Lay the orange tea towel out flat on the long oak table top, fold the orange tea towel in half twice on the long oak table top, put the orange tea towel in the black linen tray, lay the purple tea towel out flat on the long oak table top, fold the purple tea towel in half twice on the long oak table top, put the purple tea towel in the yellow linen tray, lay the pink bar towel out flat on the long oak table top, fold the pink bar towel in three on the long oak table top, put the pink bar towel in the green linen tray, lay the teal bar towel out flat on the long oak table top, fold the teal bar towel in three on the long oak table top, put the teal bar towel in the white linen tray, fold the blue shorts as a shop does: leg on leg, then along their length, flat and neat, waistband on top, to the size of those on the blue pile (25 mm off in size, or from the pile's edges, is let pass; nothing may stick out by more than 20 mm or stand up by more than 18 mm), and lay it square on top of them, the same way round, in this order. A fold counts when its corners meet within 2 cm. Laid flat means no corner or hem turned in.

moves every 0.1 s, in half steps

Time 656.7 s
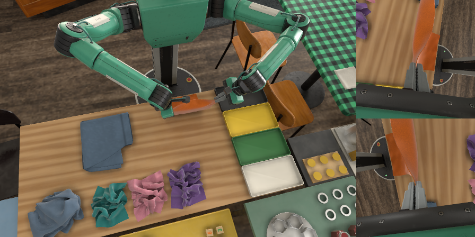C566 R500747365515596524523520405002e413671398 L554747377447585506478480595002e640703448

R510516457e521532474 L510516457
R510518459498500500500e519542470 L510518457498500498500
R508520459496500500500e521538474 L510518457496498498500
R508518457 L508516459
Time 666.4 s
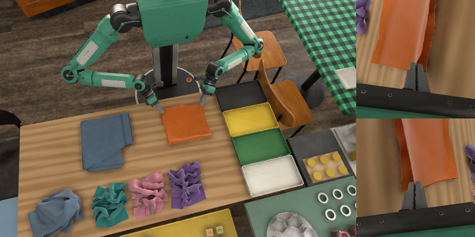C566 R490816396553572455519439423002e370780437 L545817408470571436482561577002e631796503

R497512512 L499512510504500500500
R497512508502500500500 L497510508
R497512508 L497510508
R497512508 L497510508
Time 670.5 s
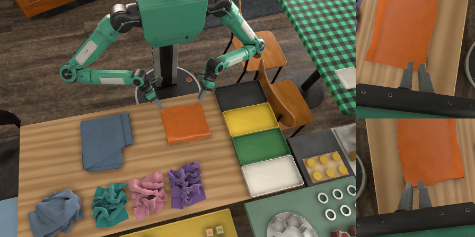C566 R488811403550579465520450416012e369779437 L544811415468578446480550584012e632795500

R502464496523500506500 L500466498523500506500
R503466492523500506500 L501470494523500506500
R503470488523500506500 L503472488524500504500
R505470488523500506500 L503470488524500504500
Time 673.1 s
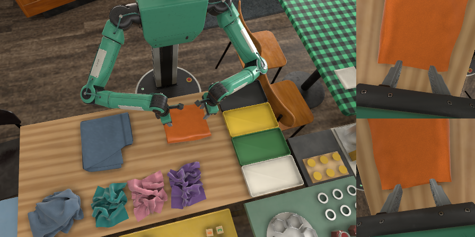C566 R500801374520598506523501403055e404773400 L546801385480598496478500597053e621777448

R520544438498500500494 L510548435500500500497
R520546438 L510550435
R520546438 L513548433
R518544443498500500500 L512544437
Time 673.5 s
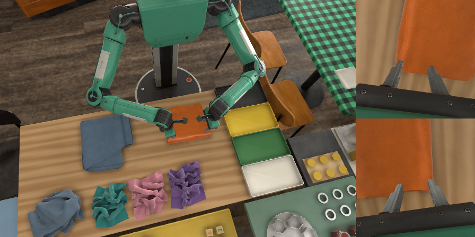C566 R505811361520598506524501403049e411774398 L549812370480598497478499597050e617777443

R509526467 L508526463
L503508488
R500496502
hold
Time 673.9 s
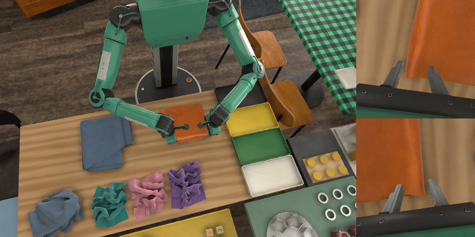C566 R506814356520598505524501403049e414775397 L550815365480598496478499597050e615777442

R500500500
hold
hold
hold
hold
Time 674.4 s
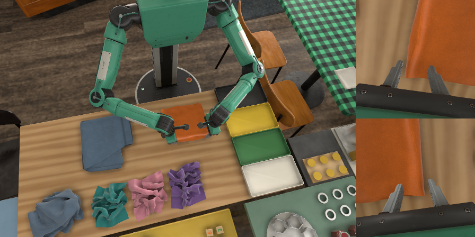C566 R506814356520598505524500403049e414775397 L550815365480598496478500597050e615777442

hold
R498510504 L500508502
R497524506 L498518504
R497530508 L498522504498498500500
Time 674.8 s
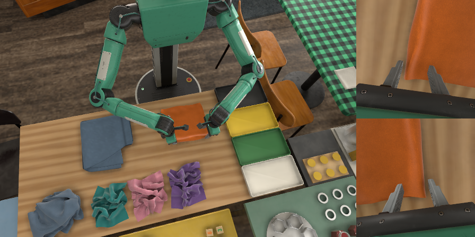C566 R506818356520598505524500403049e414776398 L549818365480598496477500597050e615777442

R497526508 L500520504
R497518506 L502516502
R500512502 L500512502
R500510502 L500510502
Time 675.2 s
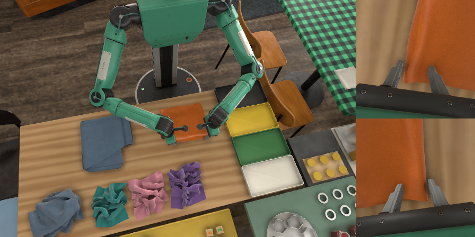C566 R505822357520598505524500403049e413777399 L549822365480598495477500597050e615779443

R500510502 L500510502
R500510502 L500508500
R500508502 L500506500
R500504502 L500504502
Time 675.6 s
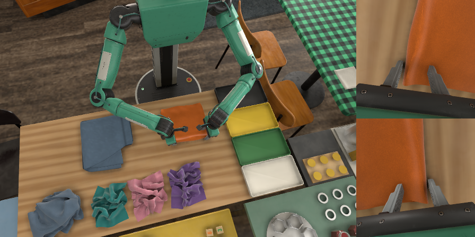C566 R505824357520598505524500403049e413778400 L549824365480598495477501597050e614780444

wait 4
R500502502
hold
hold
R500502500498502500496 L502500498500500500496
R500502498 L502498496
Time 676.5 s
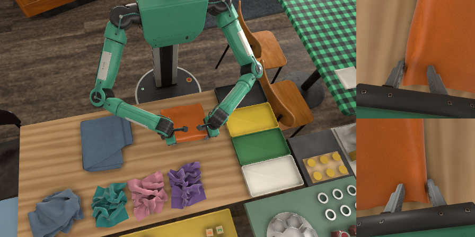C566 R505824357520598505523500403046e413778400 L550824365480598495477500597046e614780443

R502502496500500500496 L503498494500500500496
R502502496 L503500494
R500502498498500500497 L502500496500500500496
R500502500
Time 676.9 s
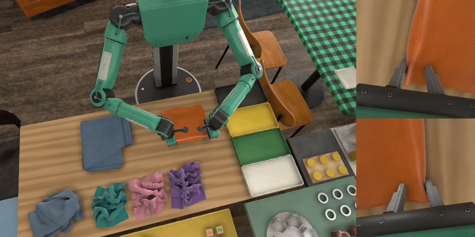C566 R506824356520598505523500403039e414778399 L550824363480598495477500597038e614779443

L500498502498500500497
hold
L500500500500500500500
hold
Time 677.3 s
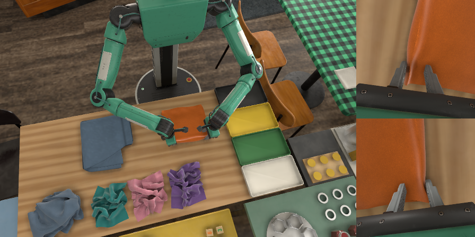C566 R506824356520598505523500403039e414778399 L550824363480598495477500597036e614779443

R500502500500500500504
L500498502
L500496502500500500504
R500490502498500500497 L500488502
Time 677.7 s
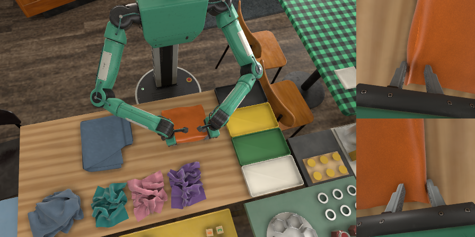C566 R506824356520598505523501403043e414778399 L550823363480598495477500597040e614779443

R500480500 L500478500
R500472500500500500497 L500472500498500500497
R500470502 L502470500
R502470502 L502470500500500500500
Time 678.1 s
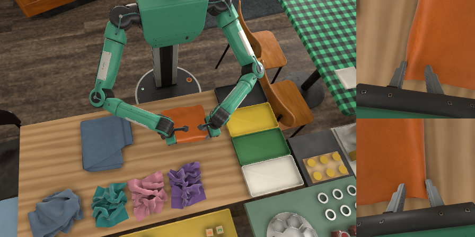C566 R506818356520598505523500403040e414776398 L550818363480598494477501597037e615777442

R499470506 L497470506e497496494
R491464527 L491464531e506502505
R483454551 L486456559e517502516
R482450565 L483448573
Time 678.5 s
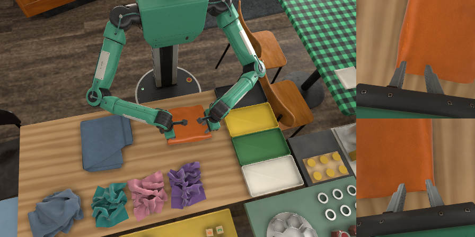C566 R503810362520598505523500403040e410774398 L548809371480598494477501597037e617777443

R485448569 L480448576
R485450569 L480450576
R486452561e485498507 L485454569
R492470539 L490470545
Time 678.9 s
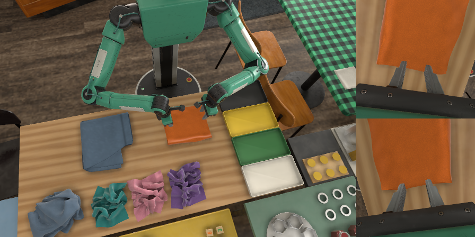C566 R501800376520598505523500403040e405773400 L545799386480598494477501597037e621776447

R496490516
L500500504
hold
R502498502500500500540 L500498502500500500540
